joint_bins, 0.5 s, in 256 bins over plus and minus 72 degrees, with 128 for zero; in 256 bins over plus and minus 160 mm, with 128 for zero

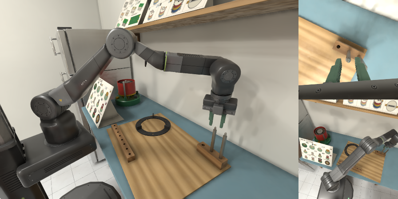R joints 49 63 34 9 79 -65, 518 -569 198, 17 4 -99, 25 -97 0, 29. Torso joints 500. Base. Camera -14 -732 520, 63 67 -39, 72 -70 -4

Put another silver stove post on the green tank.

128 131 132 128 121 127 67 128 128 128 128
